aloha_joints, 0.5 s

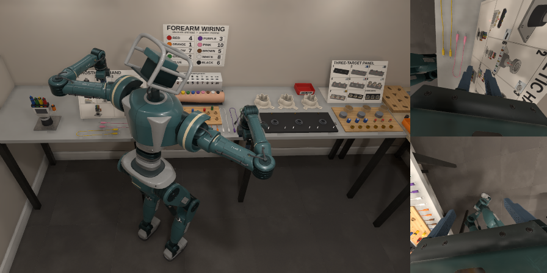R joints 108 91 -101 136 -85 95 -90, 290 -343 1023, 0 0 -100, -71 -70 0, 110. L joints 84 131 -80 121 -84 93 -58, 156 542 1032, 0 0 -100, 76 66 0, 28. Torso joints 426. Base. Camera -728 -755 2120, 60 38 -71, 59 -81 6
[1.464, 2.284, -1.393, 2.118, -1.459, 1.620, -1.013, 0.25, 1.892, 1.590, -1.767, 2.368, -1.487, 1.663, -1.567, 1.00, 0.426, 0.000, 0.000, 0.000]

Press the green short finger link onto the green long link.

[1.415, 2.007, -1.336, 2.229, -1.459, 1.606, -0.633, 0.26, 1.897, 1.589, -1.762, 2.367, -1.480, 1.670, -1.566, 1.00, 0.423, 0.000, 0.000, 0.000]
